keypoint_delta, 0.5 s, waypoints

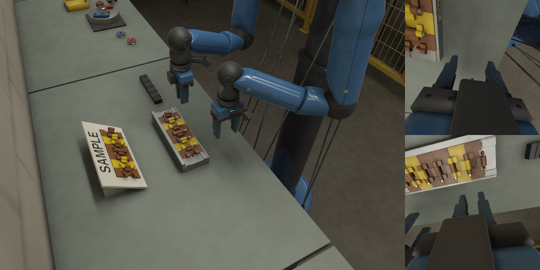R -69 669 847, 0 100 1, -44 -1 90, 24. L 81 710 718, 0 100 0, 89 0 45, 58. Base. Camera 797, 0 71 70, 100 0 0

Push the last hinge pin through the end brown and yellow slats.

done
